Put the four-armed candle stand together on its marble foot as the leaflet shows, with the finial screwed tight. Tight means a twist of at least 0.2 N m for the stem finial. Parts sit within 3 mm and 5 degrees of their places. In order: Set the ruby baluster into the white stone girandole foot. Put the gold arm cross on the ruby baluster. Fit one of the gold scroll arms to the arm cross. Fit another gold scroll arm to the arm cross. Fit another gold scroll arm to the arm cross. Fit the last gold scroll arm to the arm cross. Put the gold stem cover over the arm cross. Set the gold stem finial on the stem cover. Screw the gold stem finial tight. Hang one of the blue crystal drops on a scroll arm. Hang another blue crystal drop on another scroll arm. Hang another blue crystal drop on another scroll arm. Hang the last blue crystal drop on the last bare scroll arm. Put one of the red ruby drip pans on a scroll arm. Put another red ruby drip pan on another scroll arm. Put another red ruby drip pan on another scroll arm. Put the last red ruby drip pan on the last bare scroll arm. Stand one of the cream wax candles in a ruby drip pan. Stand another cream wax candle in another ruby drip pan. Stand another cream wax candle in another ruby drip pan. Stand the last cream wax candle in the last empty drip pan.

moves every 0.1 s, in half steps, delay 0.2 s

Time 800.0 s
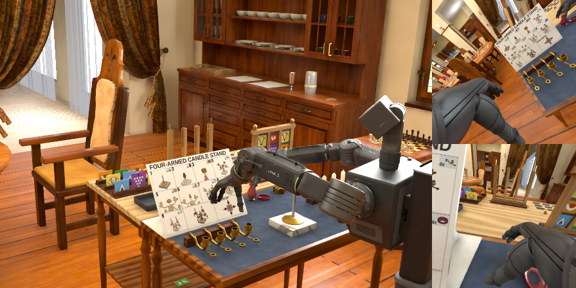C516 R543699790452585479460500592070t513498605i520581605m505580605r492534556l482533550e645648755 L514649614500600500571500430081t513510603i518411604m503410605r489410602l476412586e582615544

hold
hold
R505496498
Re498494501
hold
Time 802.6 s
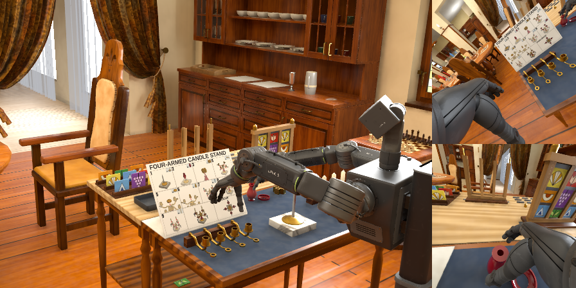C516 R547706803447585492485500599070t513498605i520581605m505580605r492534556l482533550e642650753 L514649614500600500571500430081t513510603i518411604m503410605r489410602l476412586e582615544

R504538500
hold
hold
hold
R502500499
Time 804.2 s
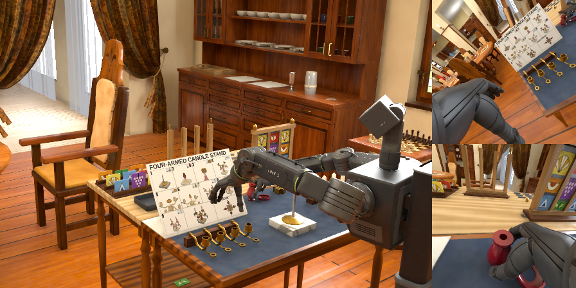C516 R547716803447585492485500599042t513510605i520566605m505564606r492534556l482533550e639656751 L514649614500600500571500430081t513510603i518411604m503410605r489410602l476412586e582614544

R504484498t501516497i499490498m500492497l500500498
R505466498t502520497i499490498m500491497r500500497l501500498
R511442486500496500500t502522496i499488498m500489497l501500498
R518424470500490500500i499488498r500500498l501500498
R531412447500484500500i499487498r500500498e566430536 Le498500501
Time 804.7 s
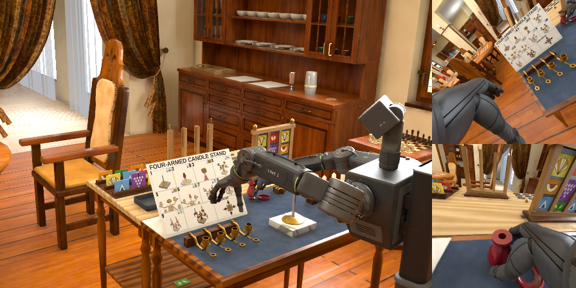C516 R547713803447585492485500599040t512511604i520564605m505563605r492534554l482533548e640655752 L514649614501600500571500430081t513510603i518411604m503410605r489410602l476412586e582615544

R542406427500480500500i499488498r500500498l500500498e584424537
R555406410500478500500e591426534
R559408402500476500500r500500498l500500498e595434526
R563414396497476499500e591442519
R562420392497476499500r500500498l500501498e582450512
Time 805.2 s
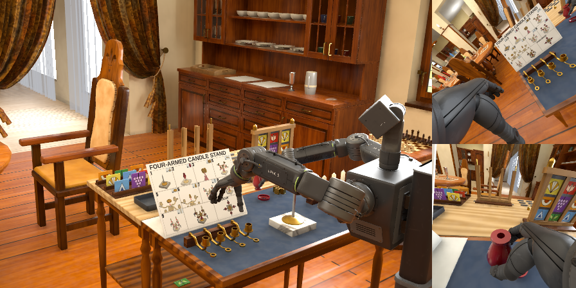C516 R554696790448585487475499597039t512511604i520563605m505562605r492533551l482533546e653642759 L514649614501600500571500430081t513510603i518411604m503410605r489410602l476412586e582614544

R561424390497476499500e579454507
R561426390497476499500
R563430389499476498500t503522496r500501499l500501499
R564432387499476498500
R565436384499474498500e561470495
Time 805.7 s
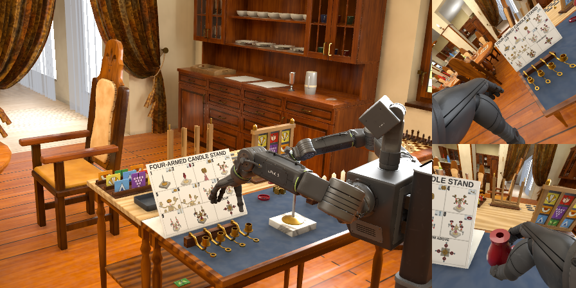C516 R566680769451585479460499592039t512511604i520563605m505562605r492533549l482534544e671632761 L514649614501600500571500430081t513510603i518411604m503410605r489410602l476412586e582615544

R566440381497474499500e555468491
R566444381497474499500r500501499
R563448385497476499500
R555462402500480500500
R545478423499484498500
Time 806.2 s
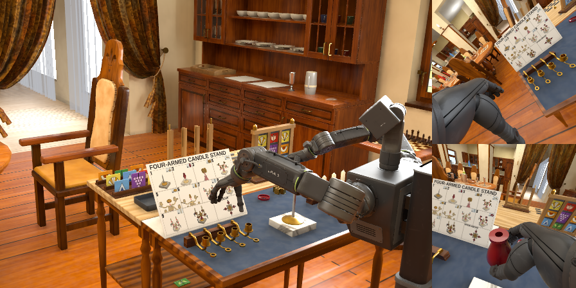C516 R579668745455585472445499584039t513511604i520563605m505562605r492535548l482535543e683626760 L514649614501600500571500430081t513510603i518411604m503410605r489410602l476412586e582615544

R529490452r499501500
hold
hold
hold
hold
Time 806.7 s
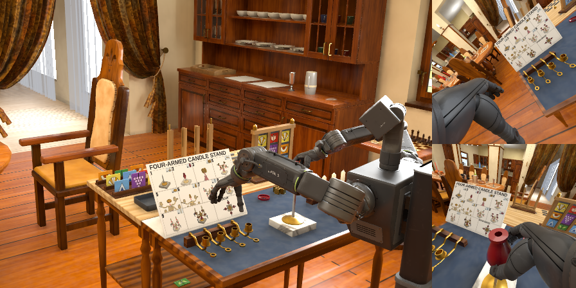C516 R585664733458585468439500579039t513511604i520563605m505562605r491536547l482535543e688624759 L514649614500600500571500430081t513510603i518411604m503410605r489410602l476412586e582615544

R503498503497500508500
R502500505494500516500
R503504507491500524500
R504508509488500527500
R505516507491502524500
R504524505
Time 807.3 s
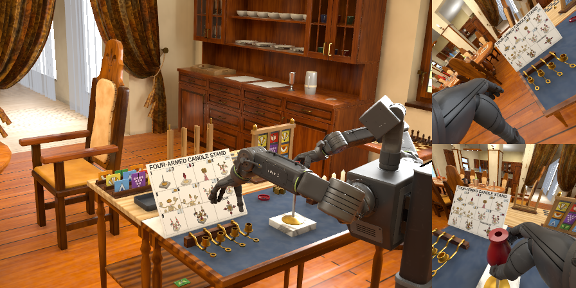C516 R585664734453581465438498579039t513511604i520563605m505562605r491536547l482535543e691627760 L514649614500600500571500430081t513510603i518411604m503410605r489410602l476412586e582615544

R503532501e506520504
R502540499499500503500e497520503
R502546499e497516503
R502552499
R502564499
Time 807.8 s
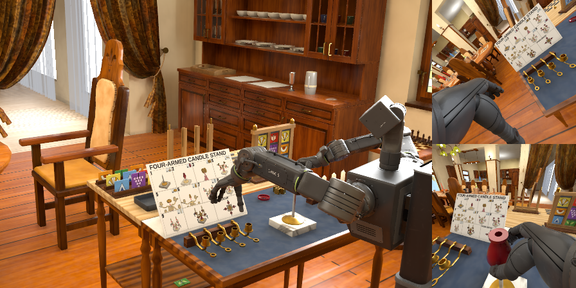C516 R585669735445574463439495579039t513511604i520563605m505562605r491536547l482535543e694633760 L514649614500600500571500430081t513510603i518411604m503410605r489410602l476412586e582615544

R502578499
R502592499
R502600499
R502604499t501522496m500492498e486556504 Le500498500
R504602498e486552502
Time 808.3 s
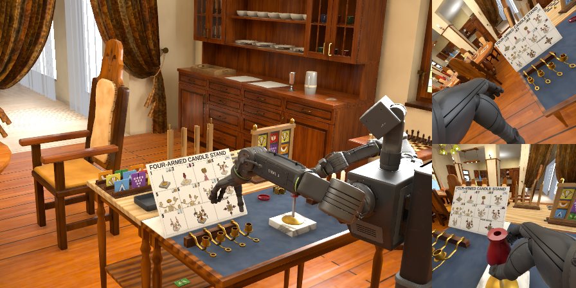C516 R585683734445574462439495579039t514511604i520563605m505561605r491536547l482535543e692640762 L514649614500600500571500430081t513510603i518411604m503410605r489410602l476412586e581615544

R504584498
R504564498
R502536499
hold
hold
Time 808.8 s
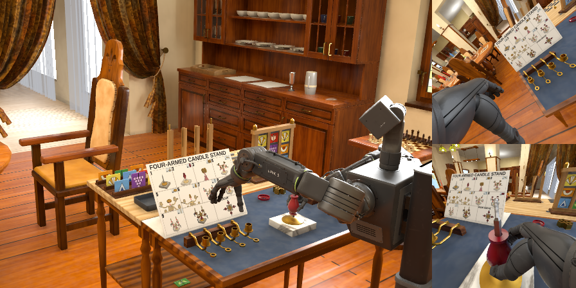C516 R585702734445574462439495579039t513511604i520563605m506561605r491536547l482535543e690650762 L514649614500600500571500430081t513510603i518411604m503410605r489410602l476412586e581615544

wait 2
Rt501512499i499494499m500496499
Rt501500500i500500501m500499500
R503500501t500499500i500501500m500501500
Rt500499500i500502500m500502500
R506494504t500499500m500502500
R511488506t500498500i500503500m500503500
R517480510t500493500i500509500m500510500r500500501l500499503
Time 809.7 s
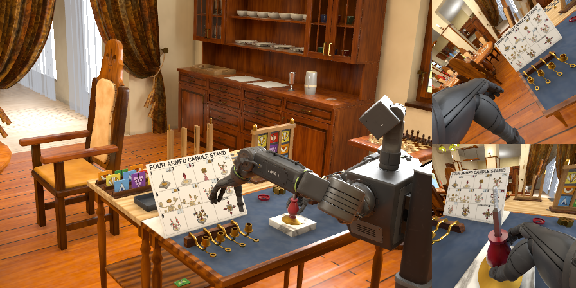C516 R585705735445574462439495579043t512508605i520564606m506563605r491536547l482535543e689652762 L514649614500600500571500430081t513510603i518411604m503410605r489410602l476412586e582615544

R523474512t500487499i500514500m500515500r500498505
R526468515t500487500i500516500m500517500r500499504l500499505
R529458520500502500500t500493500
R529446531500510500500r500500502
R526434545501522497500l500500501
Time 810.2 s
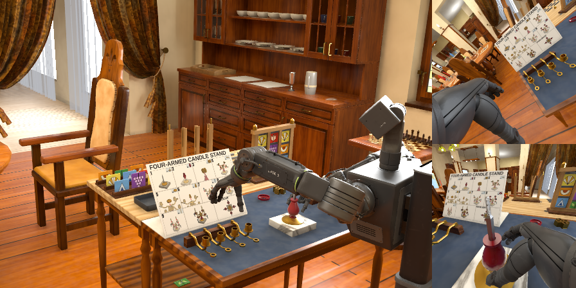C516 R589700737445574463439495579074t512494604i520581606m506580606r491534551l481534547e696648761 L514649614500600500571500430081t513510603i518411604m503410605r489410602l476412586e582615544

R518432571501534497500r500500502l501500501e527464492
R511438595502542495500r500500502
R504450614502546495500
R502462624501548493500l500500501
R495474629499548494500r500500501
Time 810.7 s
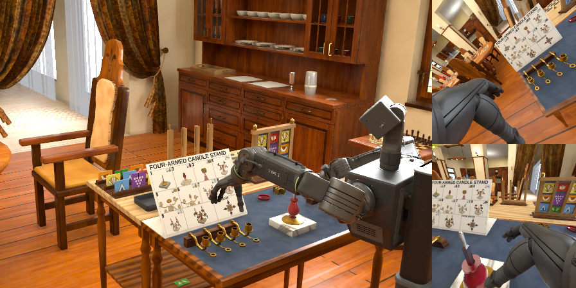C516 R592689748440575472453495588077t512495605i520584606m506584605r491534554l482534549e701643760 L514649614500600500571500430081t513510603i518411604m503410605r489410602l476412586e582615544

R492486630499548494500l500499501
R486496633499548494500e450488511
R485504635499550494500e444486512
R483512634499550494500
R482518633499550494500
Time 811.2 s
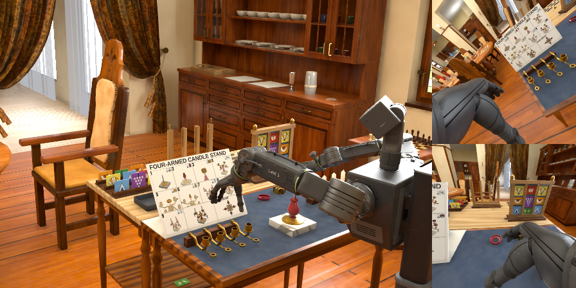C516 R591684775438578491483498599077t512495605i520584606m506584605r491534555l482533550e697640761 L514649614500600500571500430081t513510603i518411604m503410605r489410602l476412586e582615544

R481528631499550494500
R482538628500550496500
R480548624500550496500e400520502
R480560618499548494500e389524496
R479574612499548494500
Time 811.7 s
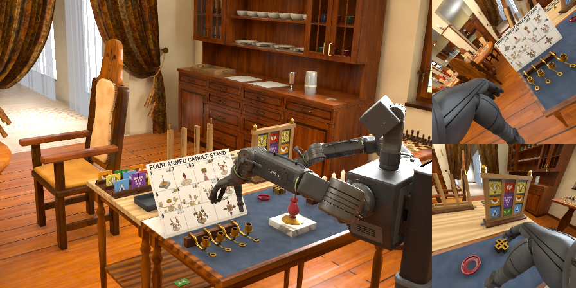C516 R587688802442581510517499599077t512495605i520584606m506584605r491534555l482533550e682640763 L514649614500600500571500430081t513510603i518411604m503410605r489410602l476412586e582615544

R478586599498548495500
R485592574498544496500
R491586545499538498500
R499562522
R503536507502514499500
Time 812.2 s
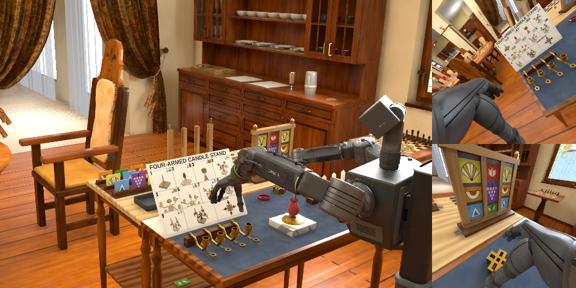C516 R583703825451583526548501588077t512494605i520584606m506584605r491534555l482533550e659648760 L514649614500600500571500430081t513510603i518411604m503410605r489410602l476412586e582614544

hold
hold
hold
hold
hold
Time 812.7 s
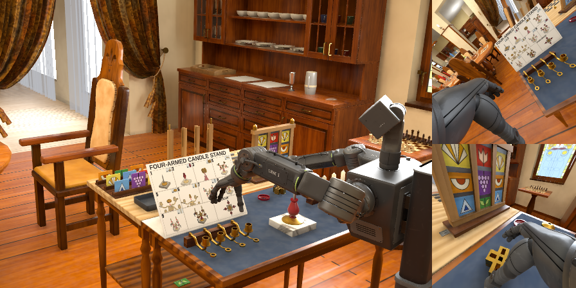C516 R583711828455584531557500582077t512494605i520584606m506584605r491534555l482533550e652654758 L514649614500600500571500430081t513510603i518411604m503410605r489410602l476412586e582614544

R503518501
R505534502
R505544502
R504540500500500500500
R504528498
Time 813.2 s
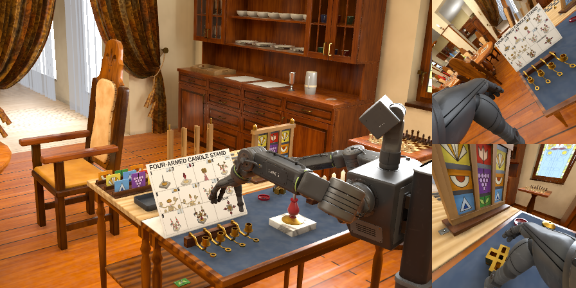C516 R583714828455584531557500582077t512494605i520584606m506584605r491534555l482533550e651655757 L514649614500600500571500430081t513510603i518411604m503410605r489410602l476412586e582614544

R502514499
hold
hold
hold
R504498498t500503500i499498500m500498500
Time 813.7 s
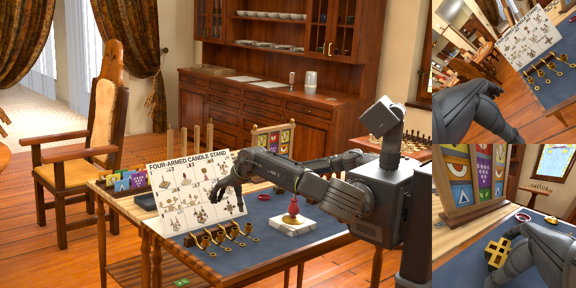C516 R583719829455584531557500582077t512494605i520584606m506584605r491534555l482533550e649659756 L514649614500600500571500430081t513510603i518411604m503410605r489410602l476412586e582614544

Rt500508500i499492500m500492500
Rt500511500i500489500m500488500
Rt500511500i500490500m500488500
Rt500510500i500490500m500490500
Rt500504500i500499500m500498500
Rt501514500i500496500m499494499r500500498l501500498
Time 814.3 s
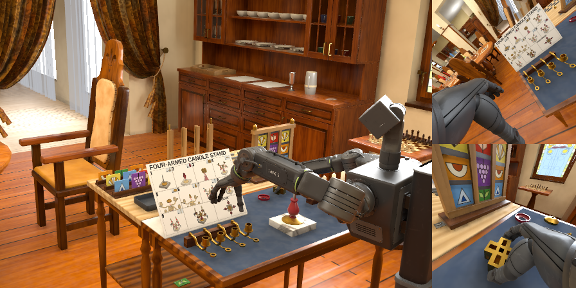C516 R583719828455584531557500582056t512505605i520574606m506573606r491534555l482533550e650659756 L514649614500600500571500430081t513510603i518411604m503410605r489410602l476412586e582614544

R502496499t501524498i499492500m499490498
R502482499t501524497i499490499r500500498
R503470501t502524496i499488499m500487497r500500498l501500498
R504470500r500500498e505480507
Rr500500498l500500498e502484504
R503486497r500500498l500500498
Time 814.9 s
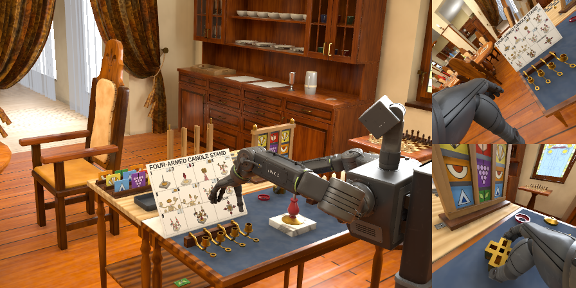C516 R583718829455584531557500582053t512507605i519572605m505572606r491534553l483533548e650658756 L514649614500600500571500430081t513510603i518411604m503410605r489410602l476412586e582614544

hold
Rr500500498l500500498
hold
R504492498 L504496498
R504484498r500501498l500501499e497490499 L504488498e496490502
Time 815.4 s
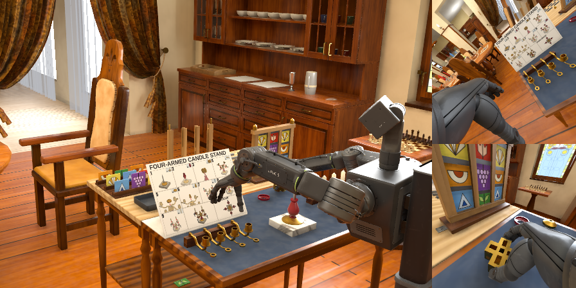C516 R583715829455584531557500582053t512507605i520572605m505572605r492534550l482533545e651656757 L514649614500600500571500430081t513510603i518411604m503410605r489410602l476412586e582615544

R504472498e497476499 L502474499e496478502
R504458498e497464499 L502460499e495464502
R504444498e497452499 L504446498e495454502
R504434498e500444500 L504438498e496446502
R504432498e498442501 L504436498e496444502
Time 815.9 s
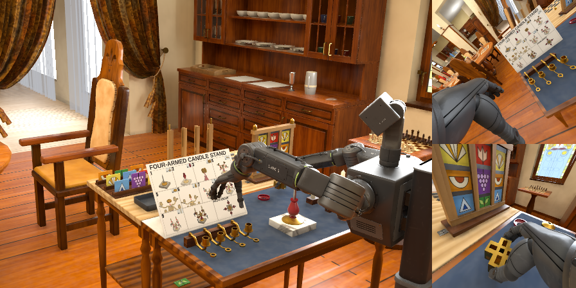C516 R583711829455584531557500582053t512507605i520572605m505572605r492535548l482534544e651652757 L514645614500600500571500430081t513510603i518411604m503410605r489410602l476412586e582612544

R504436498e497444499 L503438497e496444502
R502440499e497444497 L501442497e496444502
R502442499e497446497 L502442499e496444502
R502440499e497446499 L502444499e496444502
R504442498e497446499 L504446498e496446502
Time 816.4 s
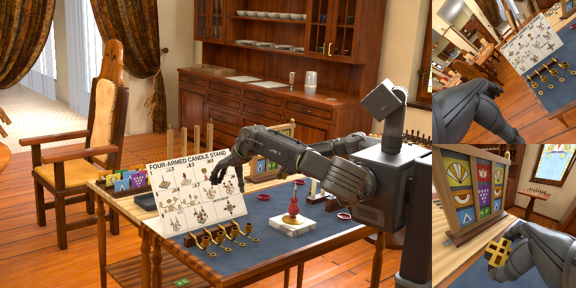C516 R583699829455584531557500582053t512507605i519572605m505572605r492535548l482534544e651641757 L514633614500600500571500430081t513510603i518411604m503410605r489410602l476412586e582601544

R504442498e497446499 L504446498e496446502
R503442497e497448499 L504444498e496446502
R503442497e497448499 L504444498e496446502
R504444498e497448499 L504446498e496446502
R504444498e497448499 L504446498e496446502
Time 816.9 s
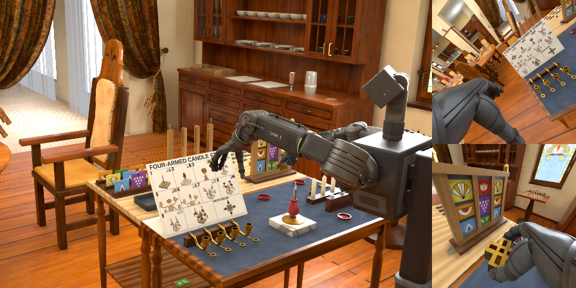C516 R583687829455584531557500582053t512507605i520572605m505572605r492535548l482534544e651630757 L514622614500600500571500430081t513510603i518411604m503410605r489410602l476412586e582590544

R504444498e497448497 L504446498e496446502
R504442498e497446499 L504444498e496444502
R504444498e495446498 L504446498e496444502
R504450498e494450496 L501454497e496444502
R503462497e492462497 L501466497e496454502
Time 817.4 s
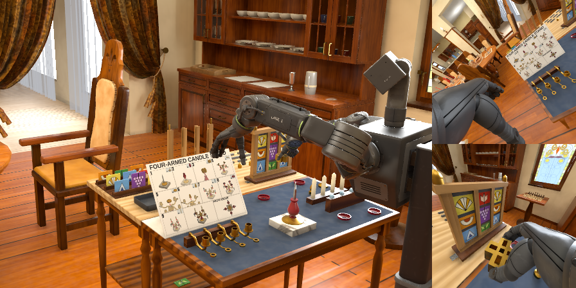C516 R583677829455584531557500582053t512507605i519572605m505572605r492535548l482534544e651619757 L514611614500600500571500430081t513510603i518411604m503410605r489410602l476412586e582579544

hold
L504490498
hold
hold
hold
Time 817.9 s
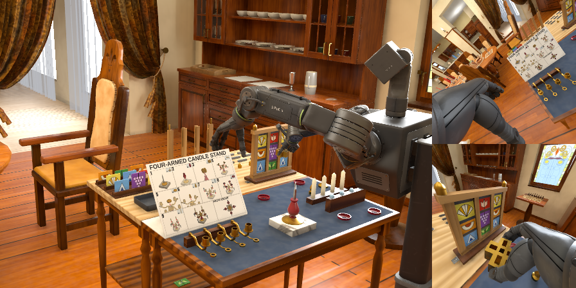C516 R583672829455584531557500582053t512507605i519572605m505572605r492535548l482534544e651612757 L514606614500600500571500430081t513510603i518411604m503410605r489410602l476412586e582571544

B500501500
B498507500
B495516500
B492527500
B490538500
B488546500
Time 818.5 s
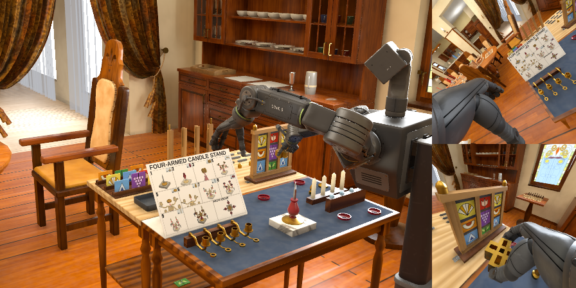C516 R582672826455584531557501582053t512507605i519572605m505572605r492535548l482534544e648611751 L513605612500600499571500430081t513510603i518411604m503410605r489410602l476412586e579571538

B486552500
B484557500
B484559500
B484558500
B485556500
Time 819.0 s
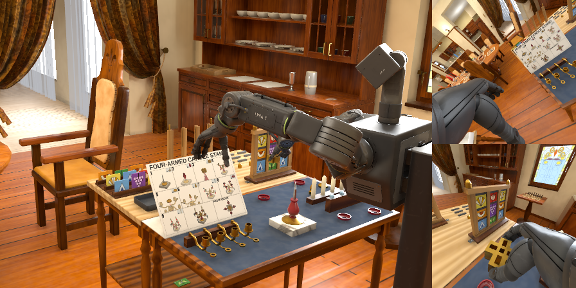C516 R569671803455584531557500582053t512507605i519572605m505572605r492535548l482534544e637611731 L500605589500600500571500430081t513510603i518411604m503410605r489410602l476412586e568571518

B486551500
B488544500
B490536500
B493526500
B496515500
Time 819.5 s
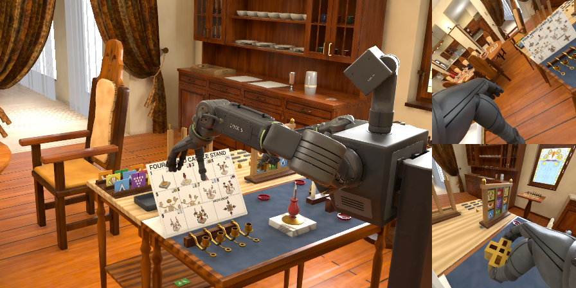C516 R554671776455584531557500582053t512507605i519572605m505572605r492535548l482534544e622612705 L485606562501600500571500430081t513510603i518411604m503410605r489410602l476412586e553571492

hold
hold
hold
hold
hold
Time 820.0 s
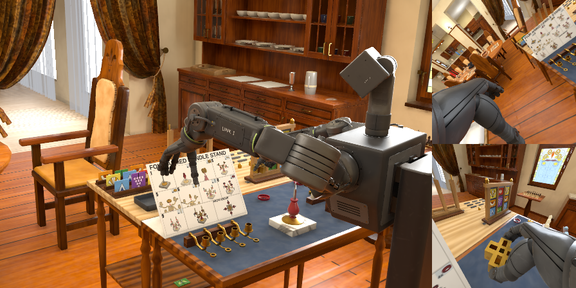C516 R551672770455584531557500582053t512507605i519572605m505572605r492535548l482534544e618612698 L482605556500600500571500430081t513510603i518411604m503410605r489410602l476412586e549570486

hold
hold
hold
hold
R513492490500490500500
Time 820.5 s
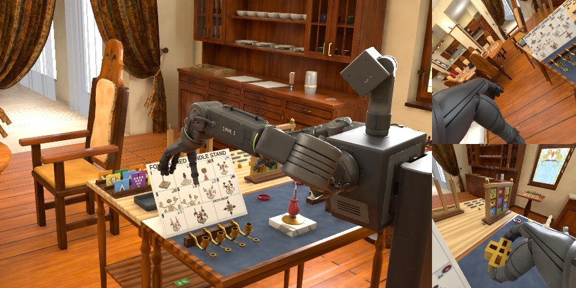C516 R551671770455584531557500582053t512507605i519572605m505572605r492535548l482534544e618611699 L481606556500600500571500430081t513510603i518411604m503410605r489410602l476412586e549571486

R523484479500480500500
R537478466500468500500
R547476458500458500500
R552476453500452500500
R553476452498450501500
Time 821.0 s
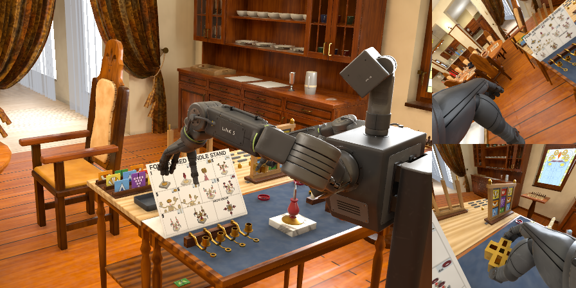C516 R554670767452584526548500588053t512507605i519572605m505572605r492535548l482534544e630608703 L481606556501600500571500430081t513510603i518411604m503410605r489410602l476412586e549571486

R553476452498450501500e606474508
R551476451498450501500e601474501
R553478451500450500500e599478496
R552480449500450500500e593484492
R554482450498450501500e588486487
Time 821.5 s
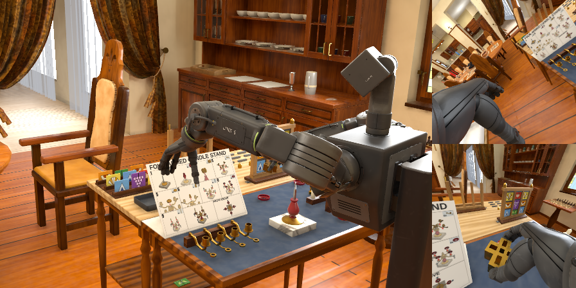C516 R563666758447584511519500598053t512507605i519572605m505572605r492535548l482534544e648604704 L482605556501600500571500430081t513510603i518411604m503410605r489410602l476412586e549570486

R554486450498450501500e584486483 Le499494503
R556486449498450501500e580486478
R555488447500450500500 Le496506502
R553490446501450502500
R551498447501450502500
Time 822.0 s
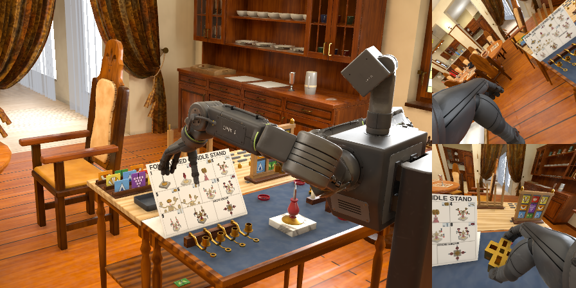C516 R573663748447584492485500599053t512507605i519572605m505572605r492535548l482534544e666601702 L482605556500600500571500430081t513510603i518411604m503410605r489410602l476412586e549570486

R547506449498450501500e553508481
R543514453498450501500e540514482
R532524464499456503500
R523526477501462502500
R512520488501476502500
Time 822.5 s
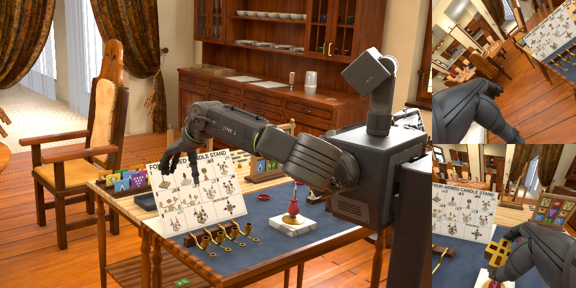C516 R583664737453584474452501588053t512507605i519572605m505572605r492535548l482534544e679601697 L482605556500600500571500430081t513510603i518411604m503410605r489410602l476412586e549571486

hold
hold
R503498497500498500500
hold
hold
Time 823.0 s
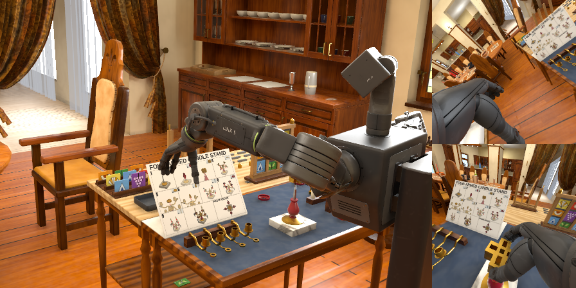C516 R586668734457584466438500579053t512507605i519572605m505572605r492535548l482534544e680603697 L482605556500600500571500430081t513510603i518411604m503410605r489410602l476412586e549571486

hold
R499496498507500495500
R497496497512500493500
R496500495514500492500
R496506495510500493500
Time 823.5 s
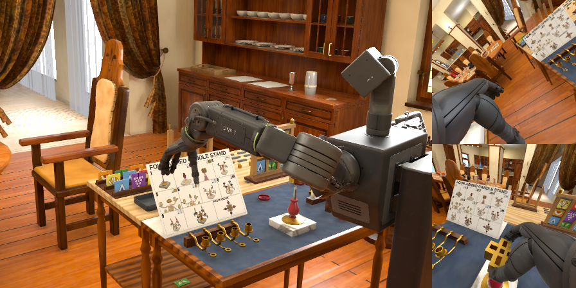C516 R586668734458584466438500578053t512507605i519572605m505572605r492535548l482534544e680603697 L482605556500600500571500430081t513510603i518411604m503410605r489410602l476412586e549571486

R500516496
R501522497
R503532497
R501538497
R502536499
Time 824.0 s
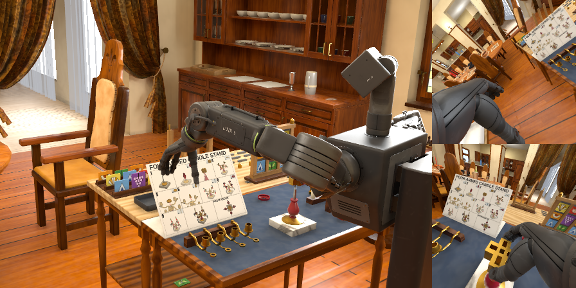C516 R585671734462588472438498578053t512507605i519572605m505572605r492535548l482534544e678603698 L482605556500600500571500430081t513510603i518411604m503410605r489410602l476412586e549571486

R502534499
R502538499
R503546497
R502550499
R501546497e483528505
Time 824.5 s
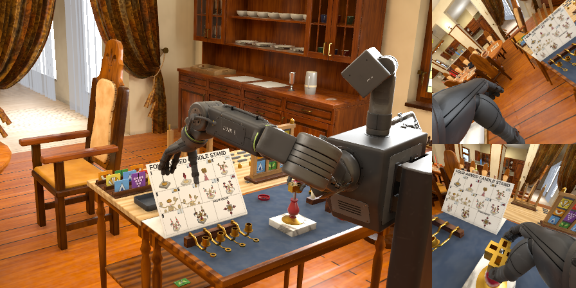C516 R585679734462588472438498578053t513507605i519572605m505572605r492535548l482534544e675605699 L482605556500600500571500430081t513510603i518411604m503410605r489410602l476412586e549571486

R502530499e490524502
R501514497e497516499
R502502499
hold
hold
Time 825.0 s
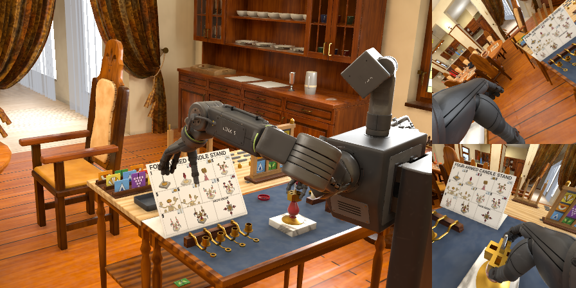C516 R585687734462588472438498578053t512507605i519572605m505572605r492535548l482534544e673609699 L482605556500600500571500430081t513510603i518411604m503410605r489410602l476412586e549571486

hold
hold
R501500497t501512499i500495500m500494499
Rt499500500i499500500m500500501
Rt500499500i500501500m500501500
R502498499t500499500i500502500m500502500
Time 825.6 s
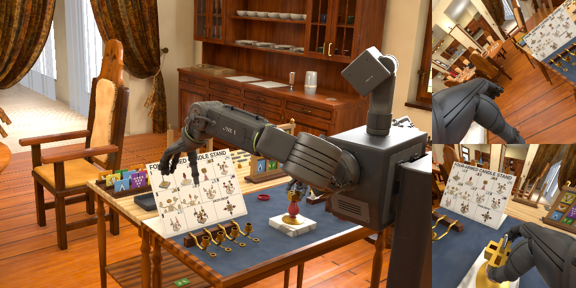C516 R585688734462588472438498578053t513506604i520572605m505572605r492535548l482534544e673609699 L482605556500600500571500430081t513510603i518411604m503410605r489410602l476412586e549570486

R507490501t500499500i500502500m500502499
R511480506t500498500i500503500m500503500
R517464510t500492500i500508500m500508500r500500502l500500501
R520450511t500490500i500509500m500509500r500499503l500499504
R516436506503504497500
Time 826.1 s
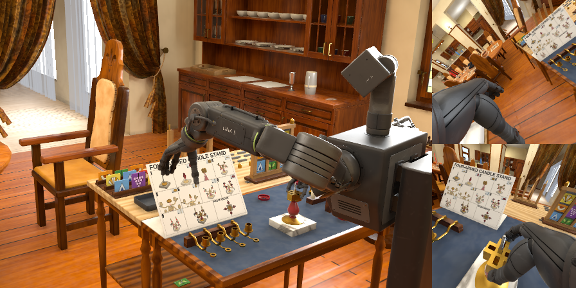C516 R586686734462588472438498578060t513503604i519576605m505576605r492535548l482534544e674609699 L482605556500600500571500430081t513510603i518411604m503410605r489410602l476412586e549570486

R504428498506506493500t500497500r500499505
R477434482508510488500
R449448463509514485500l501500501
R420472443512516482500i501500500r500500502l501500501
R403492429513518481500l500500501e425500529
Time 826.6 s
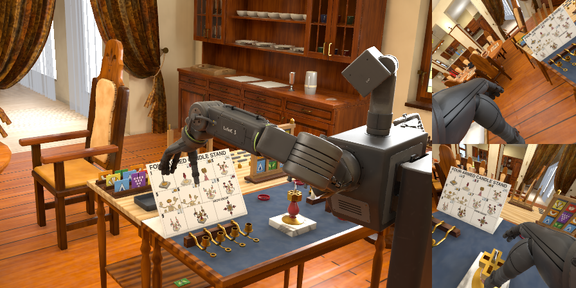C516 R587674734465590475441499580077t512494605i519584605m505584605r492533554l482533548e679605697 L482605556500600500571500430081t513510603i518411604m503410605r489410602l476412586e549570486

R394514418513520481500l500500502e396508532
R392528414513520481500
R391540412513520481500
R392548414513520479500
R393556416513520479500e333540497
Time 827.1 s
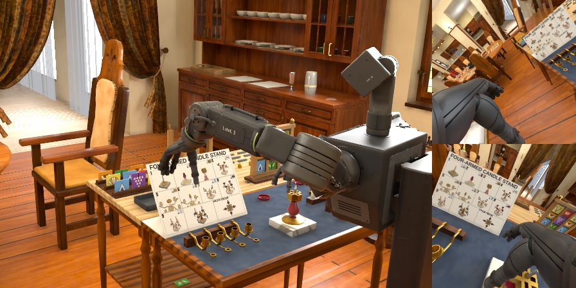C516 R567675720476596487451500587077t512494605i520584605m505584605r492533555l482533550e663606703 L482605556500600500571500430081t513510603i518411604m503410605r489410602l476412586e549571486

R394564418510518478500e330544481
R398572422510518478500e329546464
R408580429510518478500e340552448
R428580444508516479500e368554442
R449574459506514484500e397548445
